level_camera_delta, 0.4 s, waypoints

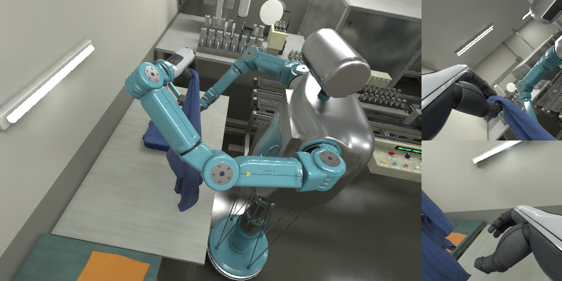R -9 825 854, -3 49 -87, -100 -6 1, 55, tips 15 12 125, 21 81 125, 4 82 125. L -8 390 647, 30 73 62, -34 69 -64, 0, tips 16 -39 125, 20 -51 125, 6 -48 126. Base. Camera 1219, 9 73 68, 99 -13 0

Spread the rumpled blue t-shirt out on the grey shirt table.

R491506515498498499501t500500500i500500500m500500500 L513514514497519500500t503468485i498519491m499512493 B500500500
